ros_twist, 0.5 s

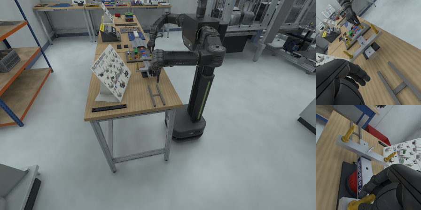R 375 -190 1027, 1 3 -100, 51 86 3, 5, tips 12 30 104, 20 47 105, 5 49 105, -9 36 47, -18 35 43. L 468 356 1092, 0 0 -100, 1 100 0, 64, tips 12 -1 105, 17 -77 105, 4 -77 105, -11 -78 102, -23 -79 90. Base. Camera 663 1138 1595, -19 -71 -67, -97 24 2

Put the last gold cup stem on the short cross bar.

right_twist: {linear: {x: 0.002, y: 0.001, z: -0.008}, angular: {x: 0.00, y: 0.00, z: 0.00}}
right_gripper: {position: 0.000}
right_thumb: {thumb_x: 0.000, thumb_y: 0.000, thumb_z: 0.000}
right_index: {index_x: 0.000, index_y: 0.000, index_z: 0.000}
right_middle: {middle_x: 0.000, middle_y: 0.000, middle_z: 0.000}
right_ring: {ring_x: 0.000, ring_y: 0.000, ring_z: 0.000}
right_little: {little_x: 0.000, little_y: 0.000, little_z: 0.000}
left_twist: {linear: {x: 0.000, y: 0.000, z: 0.000}, angular: {x: 0.00, y: 0.00, z: 0.00}}
left_gripper: {position: 0.064}
left_thumb: {thumb_x: 0.000, thumb_y: 0.000, thumb_z: 0.000}
left_index: {index_x: 0.000, index_y: 0.000, index_z: 0.000}
left_middle: {middle_x: 0.000, middle_y: 0.000, middle_z: 0.000}
left_ring: {ring_x: 0.000, ring_y: 0.000, ring_z: 0.000}
left_little: {little_x: 0.000, little_y: 0.000, little_z: 0.000}
cmd_vel: {linear: {x: 0.000, y: 0.000}, angular: {z: 0.000}}
